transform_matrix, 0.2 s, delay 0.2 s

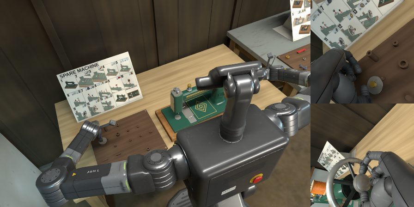R 451 -357 189, -5 100 0, 95 5 -31, 15, tips 5 26 108, 28 68 108, 6 45 70, -9 40 63, -21 40 56. L 478 400 57, 0 0 -100, -100 0 0, 15, tips 17 -26 106, 17 -69 107, 6 -43 74, -10 -40 66, -21 -39 60. Base. Camera -276 295 1036, 64 -18 -75, -36 -93 -8
right matrix: 0.313 0.948 -0.052 0.451 0.015 0.050 0.999 -0.357 0.950 -0.313 0.002 0.189; gripper: 0.015; thumb: 0.005 0.026 0.108; index: 0.028 0.068 0.108; middle: 0.006 0.045 0.070; ring: -0.009 0.040 0.063; little: -0.021 0.040 0.056
left matrix: 0.003 -1.000 0.000 0.478 -1.000 -0.003 -0.002 0.400 0.002 0.000 -1.000 0.057; gripper: 0.015; thumb: 0.017 -0.026 0.106; index: 0.017 -0.069 0.107; middle: 0.006 -0.043 0.074; ring: -0.010 -0.040 0.066; little: -0.021 -0.039 0.060
base: 0.000 0.000 0.000

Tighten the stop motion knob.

right matrix: 0.314 0.948 -0.052 0.452 0.014 0.050 0.999 -0.356 0.949 -0.314 0.002 0.189; gripper: 0.003; thumb: 0.018 0.030 0.105; index: 0.019 0.063 0.105; middle: 0.006 0.045 0.069; ring: -0.009 0.040 0.064
left matrix: 0.003 -1.000 0.000 0.478 -1.000 -0.003 -0.003 0.400 0.003 0.000 -1.000 0.057; ring: -0.010 -0.040 0.065; little: -0.021 -0.039 0.059
